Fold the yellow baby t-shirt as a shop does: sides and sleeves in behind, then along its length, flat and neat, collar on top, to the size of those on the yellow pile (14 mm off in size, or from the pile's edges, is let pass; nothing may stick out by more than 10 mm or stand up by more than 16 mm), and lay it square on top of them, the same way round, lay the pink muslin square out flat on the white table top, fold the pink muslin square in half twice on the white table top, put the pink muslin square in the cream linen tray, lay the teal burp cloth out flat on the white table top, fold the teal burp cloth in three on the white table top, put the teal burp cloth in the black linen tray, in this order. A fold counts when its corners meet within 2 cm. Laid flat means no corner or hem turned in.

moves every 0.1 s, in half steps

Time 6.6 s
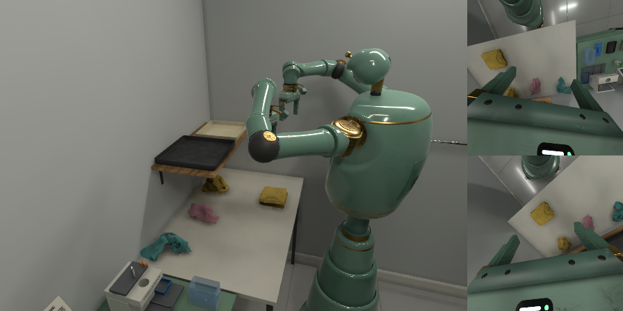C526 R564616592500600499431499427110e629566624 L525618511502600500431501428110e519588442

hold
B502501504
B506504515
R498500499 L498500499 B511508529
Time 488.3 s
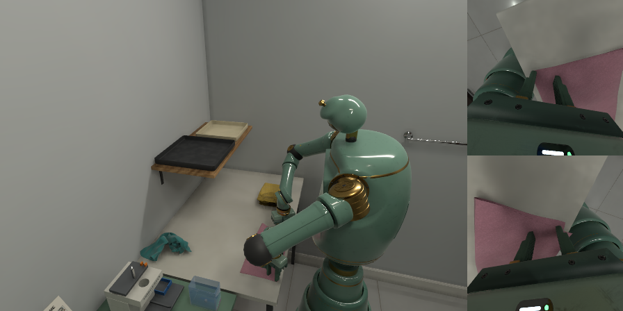C526 R554754543501600502598498521042e578670605 L534754474500600498434502575034e513661416

hold
R503504499
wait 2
L502502497
L502502497498500499505
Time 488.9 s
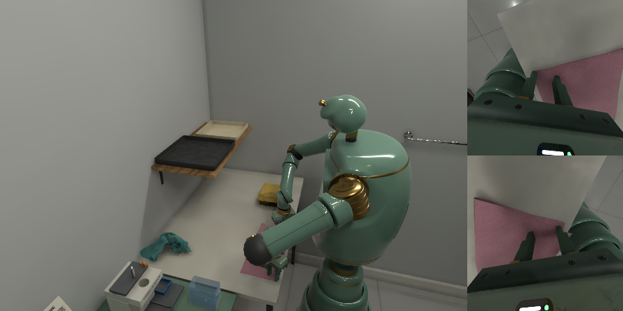C526 R555754543501600502598498521042e579670605 L534754474500600497434502575031e513661417

hold
hold
L501502498500500500496
hold
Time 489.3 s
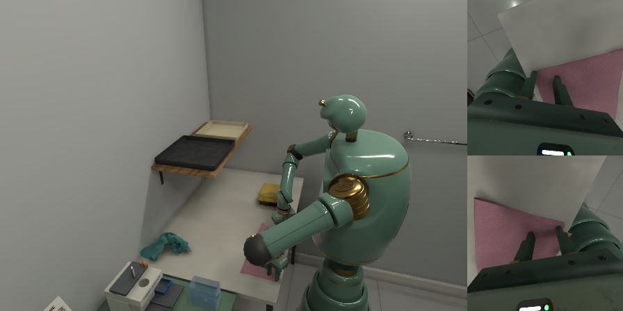C526 R555754543501600502598498521042e579670605 L534754474500600497434502575033e513661416

hold
hold
R500496500 L501496498
R500488500 L500488500
R497480501 L499480502500500500504
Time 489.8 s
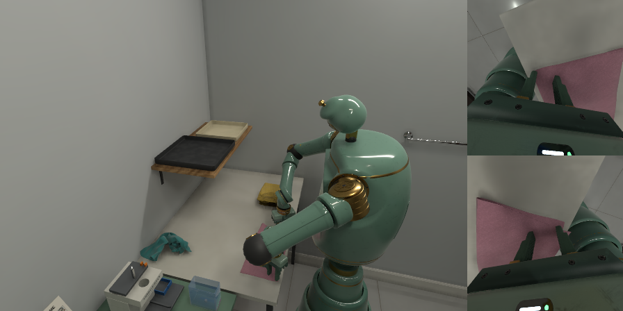C526 R555753543502600502598498521042e578670605 L534752474500600497434502575033e513660416

R498474499 L499474502
R498474499 L499474502500500500497
R498476499 L497476501
R497480501 L497480501
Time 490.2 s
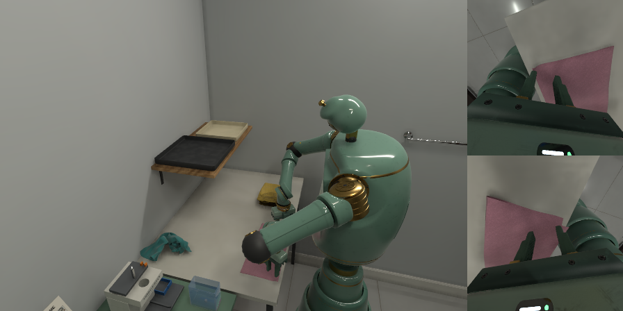C526 R554747543502600502598498521042e577667606 L534747474500600497434502575033e512657415

R497484501 L499486502
L501492503
hold
hold
hold
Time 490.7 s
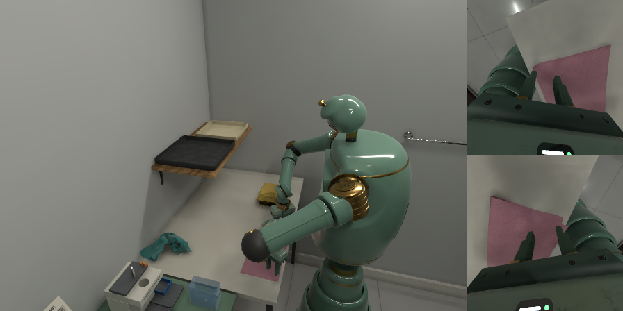C526 R554746543502600502598498521042e577666606 L534746474500600497434502575033e512655415

R501500503500504500505 L493498500500506500503
R498500506499508502511 L483496504500514500500
R495502511499510502500 L478496505500520500495
R494504513499512502506 L477496506500524500500
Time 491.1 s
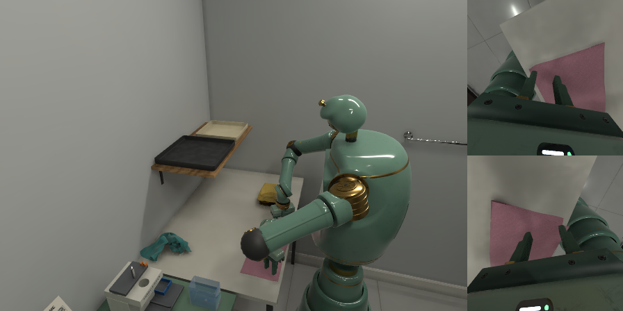C526 R553746545501600501599499516053e578666607 L531745475500600497441502581031e511654416

R493504515501514503500 L471494508500528500500
R495504516501516503505 L468494508500530500500
R495506516501516503500 L468494508501532498500
R496506514499514502506 L467496510501532498500
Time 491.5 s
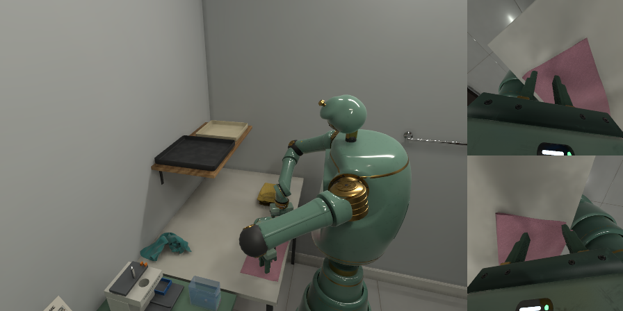C526 R552747548500600501600500505064e580666609 L525744476500600497460503592031e510652417

R495506511499512502500 L466494509502532501500
R495506511499512502506 L466494509502532501500
R497506508502508501500 L467494507500532500500
R500506504502504501500 L467496507500532500500
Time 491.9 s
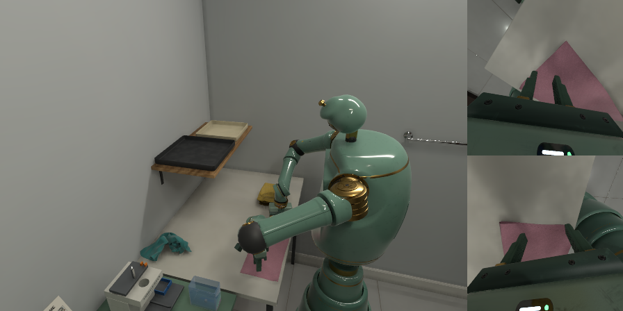C526 R551749550499600501600501497076e582666610 L517743478500600498484502599031e509650418

R501508503500502500500 L468496508502530501500
R502510501 L471496508502528501500
R500510500 L475496505500526500500
R500510500 L478496505500522500500
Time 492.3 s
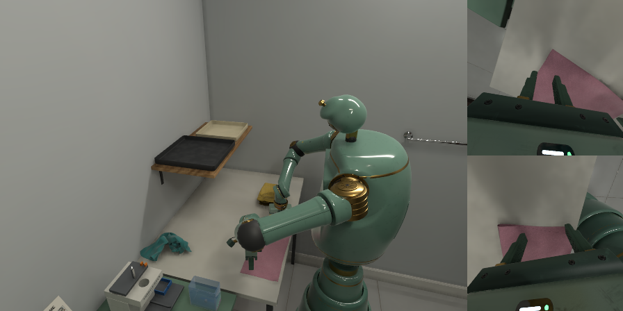C526 R551751551499600501600501496076e582667609 L511743480499600499505501600031e509649419

R500510500 L481496504500518500500
R501508498 L486496503502514501500
L492498502
hold
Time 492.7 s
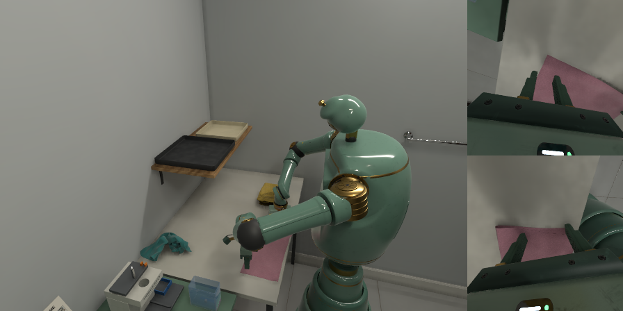C526 R551753550499600501600501496076e582668609 L507742480499600499515501599031e509648420

hold
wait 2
R500502500
R500506500500502500500
R501508498
